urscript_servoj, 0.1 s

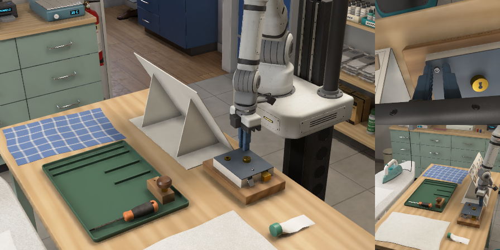R joints -35 23 141 0 15 41, 332 188 82, 1 1 -100, 11 99 1, 13. Torso joints 609. Base. Camera 1240 1314 933, -46 -75 -47, -84 54 -2
servoj([-0.6027, 0.4060, 2.4636, 0.0043, 0.2621, 0.7075])
rq_move(224)
set_torso([0.609])
set_base([0.000, 0.000, 0.0000])

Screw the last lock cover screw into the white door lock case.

servoj([-0.6070, 0.4073, 2.4622, -0.0125, 0.2630, 0.2044])
